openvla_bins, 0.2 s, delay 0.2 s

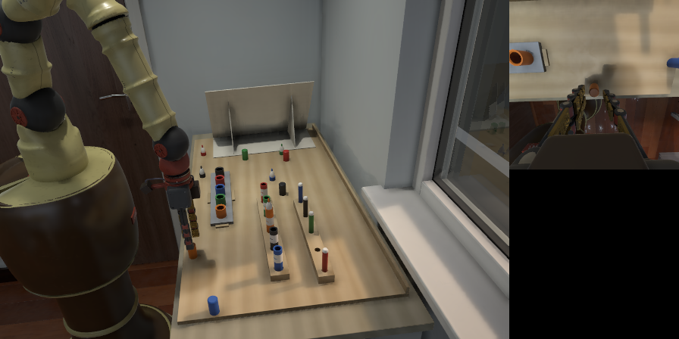R -173 179 1025, 7 86 50, 10 49 -86, 38. Base. Camera 732, -7 -87 -49

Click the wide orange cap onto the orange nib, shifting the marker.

129 138 134 126 126 127 73 128 128 128
